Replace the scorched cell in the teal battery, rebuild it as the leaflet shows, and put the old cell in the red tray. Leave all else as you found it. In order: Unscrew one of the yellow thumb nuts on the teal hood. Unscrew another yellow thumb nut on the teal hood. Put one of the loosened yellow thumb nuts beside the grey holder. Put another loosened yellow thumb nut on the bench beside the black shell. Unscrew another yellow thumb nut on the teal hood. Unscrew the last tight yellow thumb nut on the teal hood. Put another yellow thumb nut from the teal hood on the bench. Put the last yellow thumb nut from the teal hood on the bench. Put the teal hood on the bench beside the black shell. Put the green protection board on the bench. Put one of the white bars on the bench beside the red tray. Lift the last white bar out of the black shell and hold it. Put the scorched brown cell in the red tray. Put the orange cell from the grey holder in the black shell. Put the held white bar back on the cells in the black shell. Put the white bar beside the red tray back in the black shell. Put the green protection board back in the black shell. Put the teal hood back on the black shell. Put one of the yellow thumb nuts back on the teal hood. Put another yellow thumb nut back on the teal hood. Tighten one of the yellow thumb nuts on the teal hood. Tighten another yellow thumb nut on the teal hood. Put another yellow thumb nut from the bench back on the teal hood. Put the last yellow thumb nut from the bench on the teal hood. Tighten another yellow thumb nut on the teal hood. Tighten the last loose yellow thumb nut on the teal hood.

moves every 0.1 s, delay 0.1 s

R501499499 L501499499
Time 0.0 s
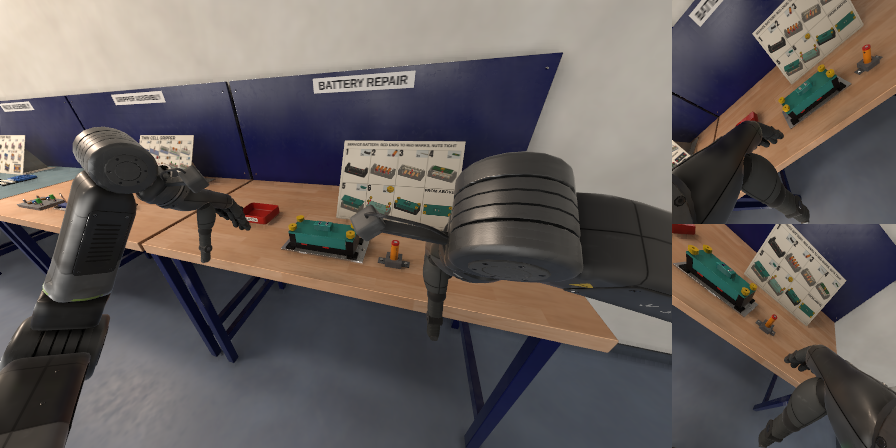C531 R536568309500600501533499594096t515488623i521606624m504606625r487607622l472604602e600545268 L441565348501600500468500405096t515512623i521394624m504394625r487393622l472396602e393576298 E519522

E490507
E467525
E441544
E428553
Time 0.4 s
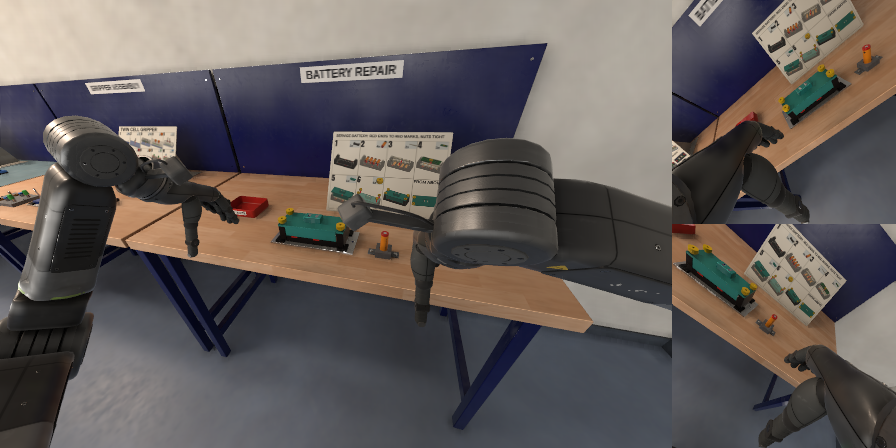C534 R530566312500600501526499597096t515488623i521606624m504606625r487607622l472604602e597543276 L432564344501600500475500403096t515512623i521394624m504394625r487393622l472396602e388575290 E515525

E438546
L501498498
hold
hold
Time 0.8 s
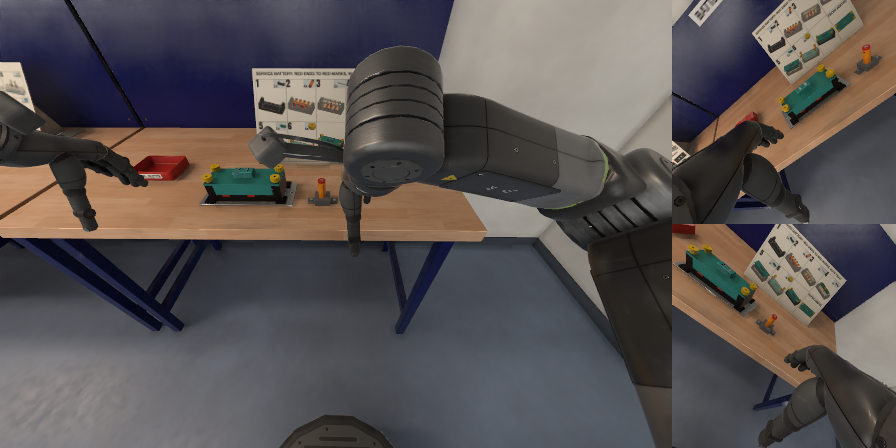C545 R508562319500600501503499600096t515488623i521606624m504606625r487607622l472604602e582539299 L406560326501600500499500400096t515512623i521394624m504394625r487393622l472396602e376571264 E501535

hold
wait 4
Li501500500r500507501l500501500
Li502500500m501500500r500533498l502518507
Lm502500500r502562474l505549500
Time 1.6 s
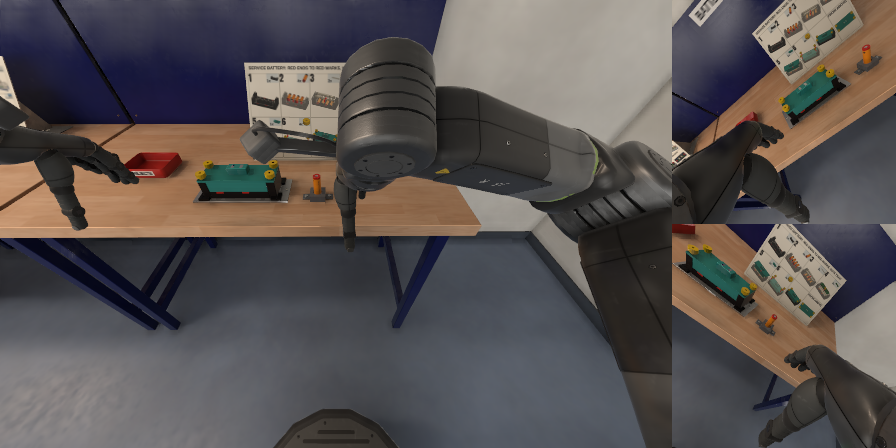C545 R507562319500600501501499600096t515488623i521606624m504606625r487607622l472604602e581539300 L405559325501600500500500400096t515512623i522394624m504394625r487397622l472397603e376571262 E500536

Li502500500r502556453l507563475
Lr503533451l505546453
Lr502508471l503518460
Ll500501479
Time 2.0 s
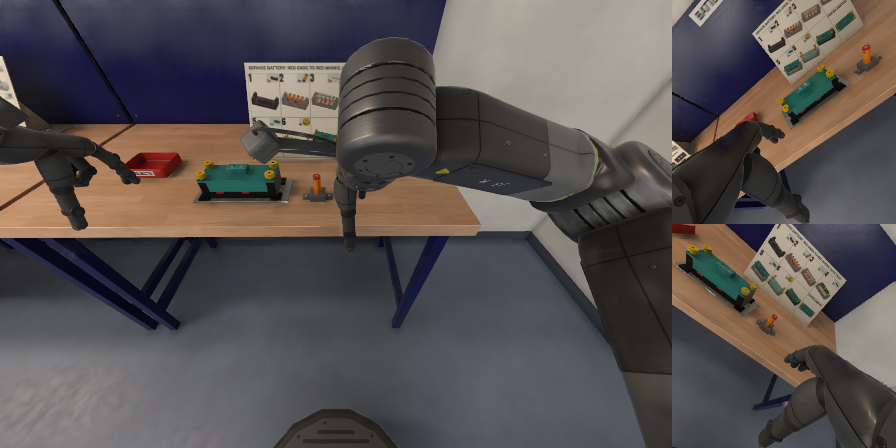C545 R507562319500600501501499600096t515488623i521606624m504606625r487607622l472604602e581539300 L405559325501600500500500400096t515512623i524395624m506394625r490460575l478463572e376571262 E500536

Ll501500496
Lr500499496l501499496
Ri501500500r500494501l500499500
Ri502500500m501500500r500467498l502482507 Lr500500498l500500499
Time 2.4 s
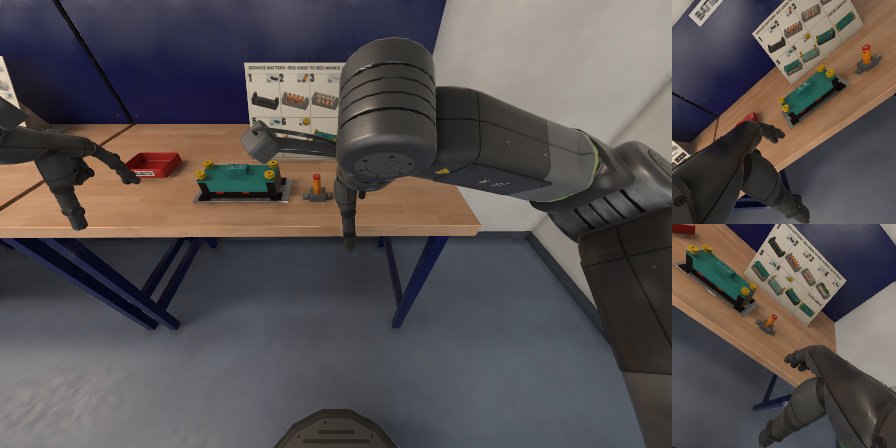C545 R507562319500600501501499600096t515488623i521606624m504606625r487607622l472604602e581539300 L405559325501600500500500400096t515512623i524395624m506394625r490460568l479462561e376571262 E500536

Rm502500500r502438474l505451500 Lr500500499l500500499
Rr502444453l507437475
Ri501500500r503467451l505454453 Ll500499500
Rr502492471l503482460
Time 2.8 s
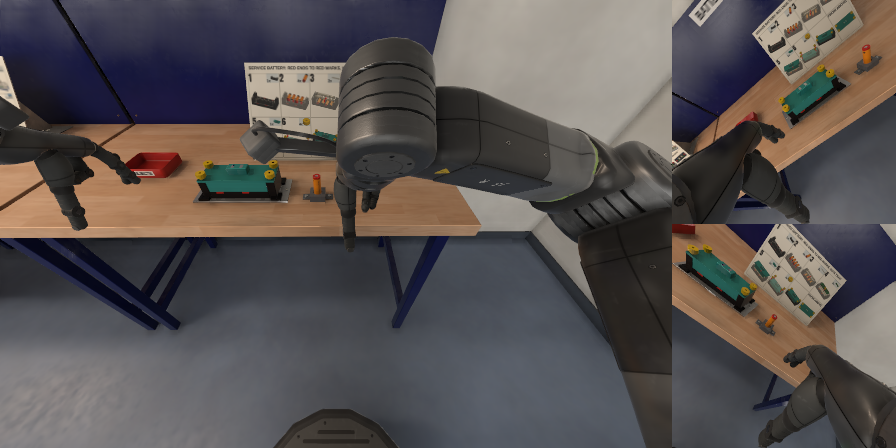C545 R507562319500600501501499600096t515488623i523606624m506606625r490543588l477545593e581539300 L405559325501600500500500400096t515512623i524395624m506394625r490460566l479461559e376571263 E500536

Rl500499479
Rl501500496
Rr500501496l501501496 B501502500
B505508500
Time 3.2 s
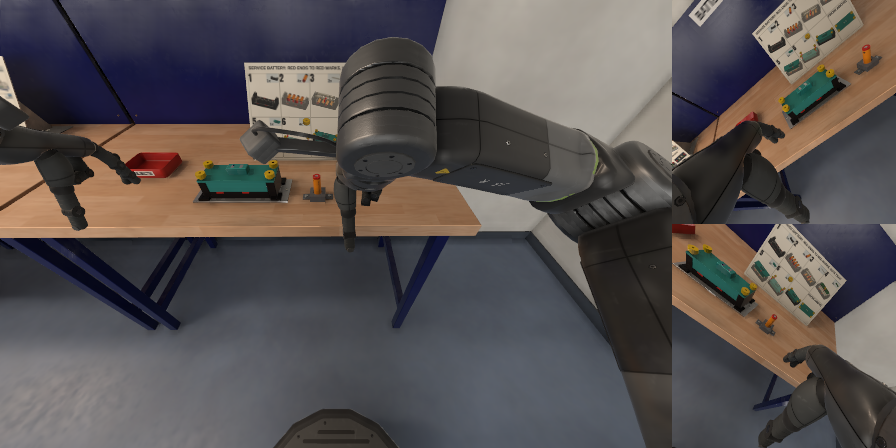C545 R507562319500600501501499600096t515488623i524605624m506606625r490539570l479538562e581539300 L405559325501600500500500400096t515512623i524395624m506394625r490460566l479461560e376571263 E500536

R500499499r500500498l500500499 B512517500
Rr500500499l500500499 B518526500
B524535501
Rl500501500 B528542501
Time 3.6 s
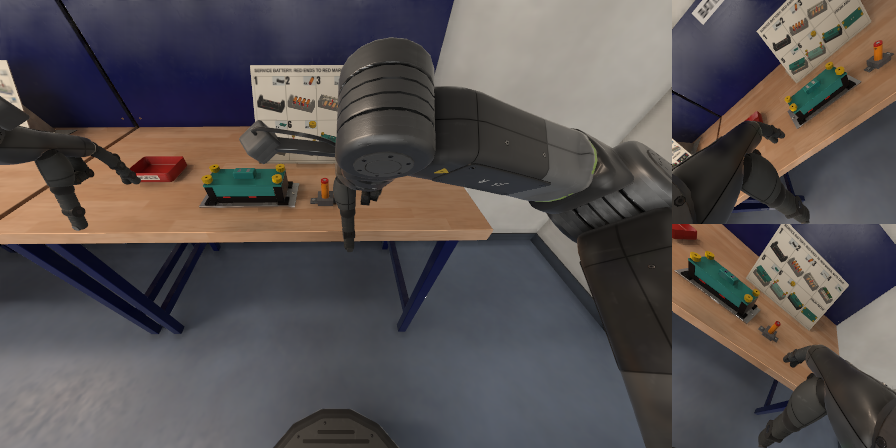C545 R507562319500600501501499600096t515488623i524605624m506606625r490540567l479539560e582539300 L405559325501600500500500400096t515512623i524395624m506394625r490460566l479461560e377571262 E500536

B533549501
B535552500
B537554501
B537555501
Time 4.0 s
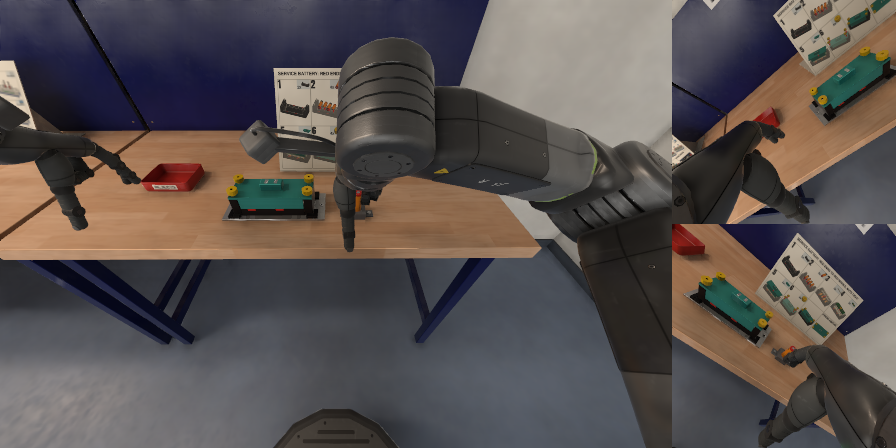C545 R507562319500600501501499600096t515488623i524605624m506606625r490540566l479539560e584539298 L405559325501600500500500400096t515512623i524395624m506394625r490460566l479461560e379571261 E500536

B535553501
B534551500
B531545500
B526539501
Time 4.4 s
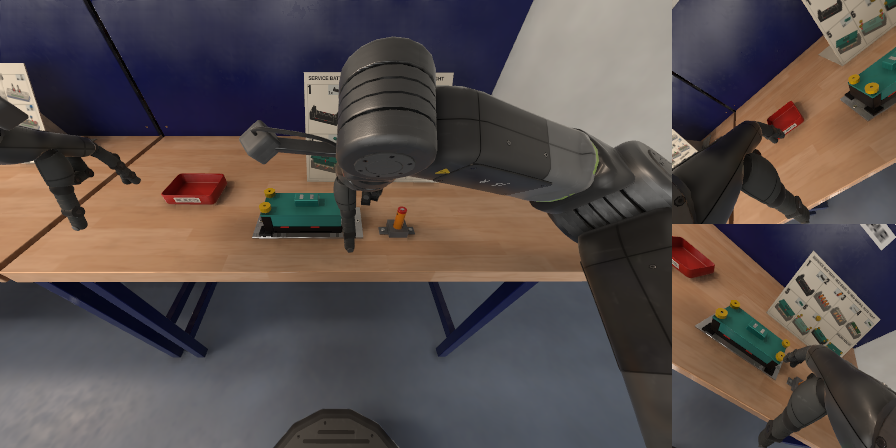C545 R507562319500600501501499600096t515488623i524605624m506606625r490540566l479539560e584539298 L406560325502600500500500400096t515512623i524395624m506394625r490460566l479461560e379571260 E500536

B521532501
B516523500
B510514500
hold
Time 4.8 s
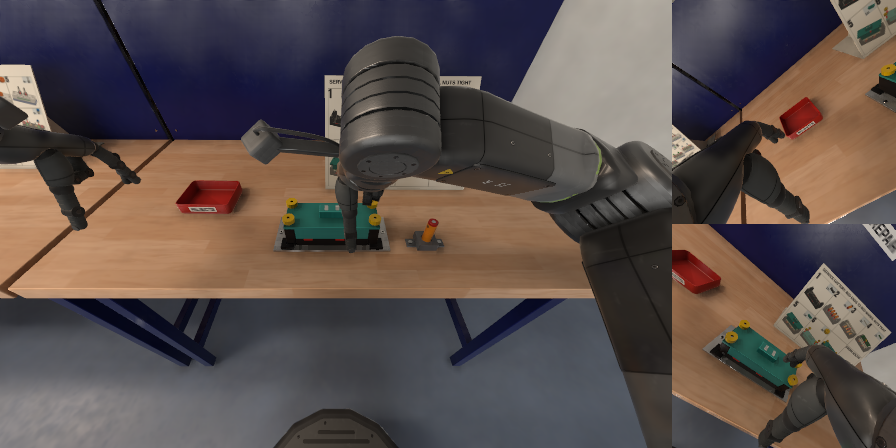C545 R508562318500600501501499600096t515488623i524605624m506606625r490540566l479539560e584539299 L406560324502600500500500400096t515512623i524395624m506394625r490460566l479461560e378570262 E500536

hold
hold
hold
hold
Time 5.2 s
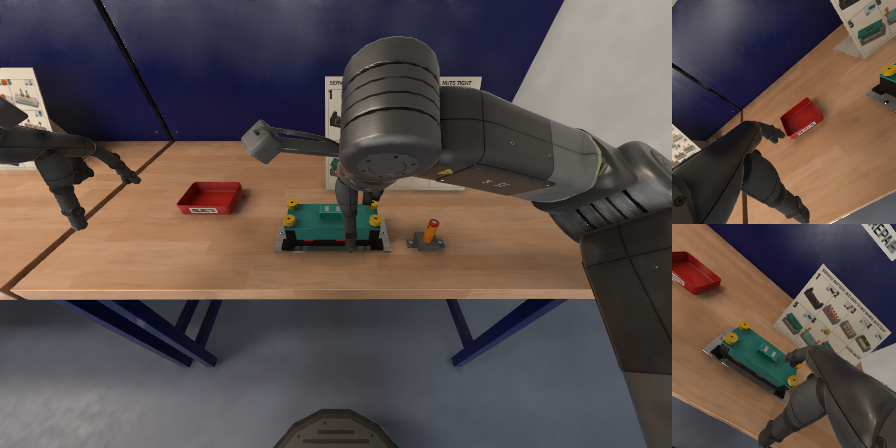C545 R507562319500600501501499600096t515488623i524605624m506606625r490540566l479539560e581539300 L406559325501600500500500400096t515512623i524395624m506394625r490460566l479461560e376571263 E500536

hold
hold
hold
hold
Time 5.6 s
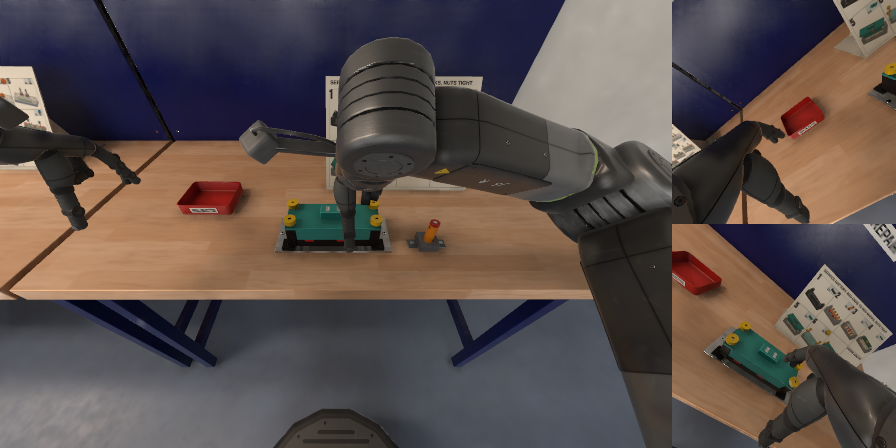C545 R507562319500600501501499600096t515488623i524605624m506606625r490540566l479539560e581539300 L405559325501600500500500400096t515512623i524395624m506394625r490460566l479461560e376571262 E500536

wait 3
R500500498500500501500
R498501498499501502500
R496501497498502504500e500499500
R494502496497503506500e501497499
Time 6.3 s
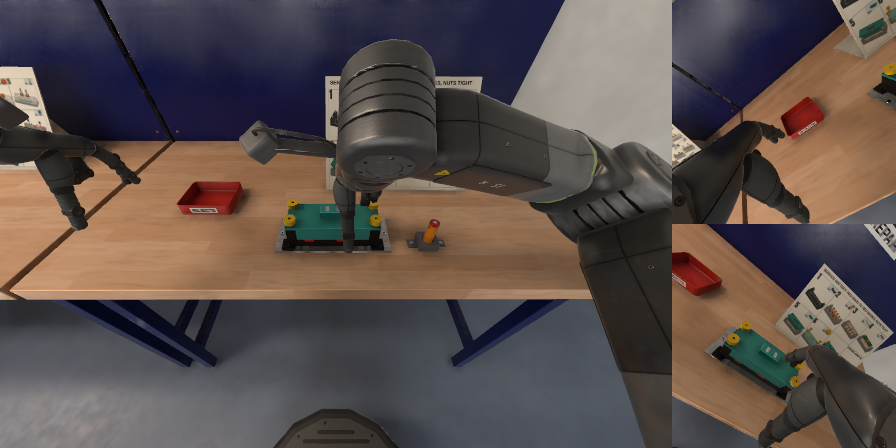C545 R507562319499600500502500600096t515488623i524605624m506606625r490540566l479539560e581539300 L405559325501600500500500400096t515512623i524395624m506394625r490460566l479461560e376571263 E500536

R493503495496503507500e502498499
R492505494496504508500e501501500
R490505493494505510500e501501500
R488505493493506511500e502497499
